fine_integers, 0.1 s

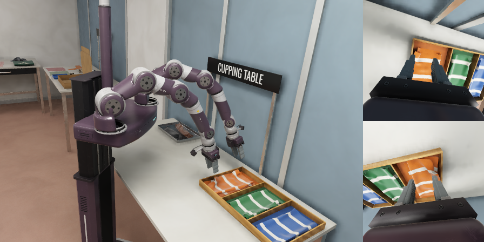R 456 149 145, 20 17 -97, -72 70 -3, 45. L 576 349 147, 36 11 -93, 73 -66 20, 43. Base. Camera 603 -1120 885, -24 90 -36, 96 27 6
45580,14909,14493,-11277,26576,1127,4454,57565,34875,14700,27556,12767,5873,4285,0,0,0

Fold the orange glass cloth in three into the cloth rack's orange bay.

45169,12145,16480,-11512,27097,801,5054,55177,34465,16602,27316,13594,5011,4785,-13,3,-4
